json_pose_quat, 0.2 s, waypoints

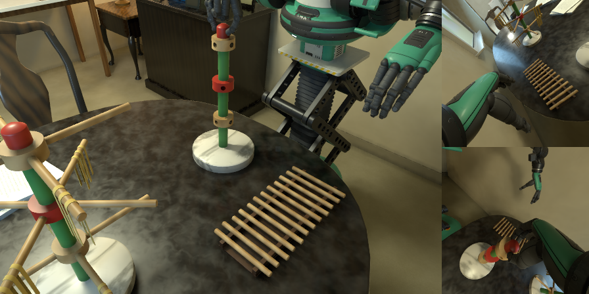R 526 72 387, 0 1 -100, -31 95 1, 28, tips 15 26 124, 24 70 125, 7 69 125, -10 40 66, -22 39 59. L 411 445 314, 0 0 -100, -100 0 0, 96, tips 15 12 123, 21 -106 124, 4 -106 125, -13 -107 122, -28 -104 102. Base. Camera 1019 674 627, -50 -61 -61, -78 63 0
{"right": {"position": [0.526, 0.072, 0.387], "rotation": [0.001, -0.155, 0.988, 0.003], "gripper": 0.028, "thumb": [0.015, 0.026, 0.124], "index": [0.024, 0.070, 0.125], "middle": [0.007, 0.069, 0.125], "ring": [-0.010, 0.040, 0.066], "little": [-0.022, 0.039, 0.059]}, "left": {"position": [0.411, 0.445, 0.314], "rotation": [0.000, 0.707, -0.707, 0.000], "gripper": 0.096, "thumb": [0.015, 0.012, 0.123], "index": [0.021, -0.106, 0.124], "middle": [0.004, -0.106, 0.125], "ring": [-0.013, -0.107, 0.122], "little": [-0.028, -0.104, 0.102]}, "base": [0.000, 0.000, 0.000]}

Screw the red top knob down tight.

{"right": {"position": [0.525, 0.072, 0.386], "rotation": [0.001, -0.153, 0.988, 0.002], "gripper": 0.010, "thumb": [0.017, 0.042, 0.120], "index": [0.023, 0.060, 0.123], "middle": [0.006, 0.059, 0.122], "ring": [-0.010, 0.040, 0.063], "little": [-0.021, 0.039, 0.057]}, "left": {"position": [0.411, 0.444, 0.313]}}
